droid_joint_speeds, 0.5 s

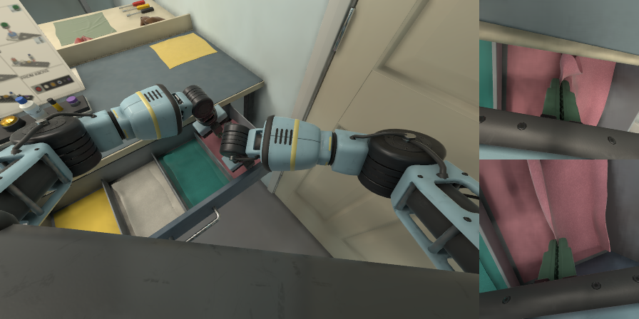R joints 103 4 -99 82 -127 82 -137, 534 19 711, 33 -11 -94, 61 -73 30, 2. L joints 99 24 -85 69 68 -61 89, 654 132 709, 27 -17 -95, 63 -71 31, 2. Torso joints 356. Base. Head 6 57. Camera 201 7 1243, 54 5 -84, 10 -100 0

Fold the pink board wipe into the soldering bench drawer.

[-0.04, -0.05, 0.01, 0.01, 0.01, -0.01, 0.05, 1.00, -0.03, 0.12, -0.01, 0.16, -0.03, -0.03, 0.03, 1.00, 0.000, 0.000, 0.000, 0.000, 0.00, 0.00]
